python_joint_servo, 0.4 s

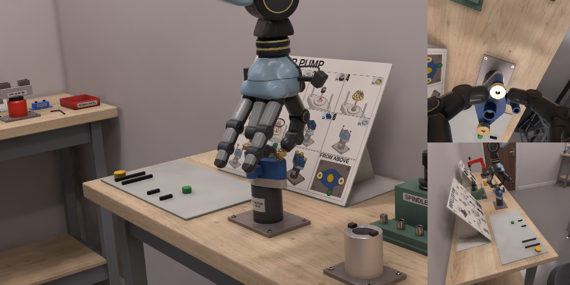R joints 69 73 58 76 117 -66 -34, 695 -499 998, 0 0 -100, -86 -51 0, 27, tips 0 -27 158, 30 125 157, 0 24 160, -30 124 157. Torso joints 679. Base. Camera 224 -1652 1334, 28 93 -24, 95 -31 -8
arm.servo_j([1.197, 1.266, 1.019, 1.328, 2.044, -1.146, -0.600])
arm.gripper.move(0.027)
arm.move_thumb(0.000, -0.027, 0.158)
arm.move_index(0.030, 0.125, 0.157)
arm.move_middle(0.000, 0.024, 0.160)
arm.move_ring(-0.030, 0.124, 0.157)
torso.move(0.679)
base.move(0.000, 0.000, 0.000)

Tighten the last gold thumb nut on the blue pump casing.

arm.servo_j([1.219, 1.305, 1.085, 1.326, 1.977, -1.192, -1.175])
arm.move_index(0.030, 0.124, 0.158)
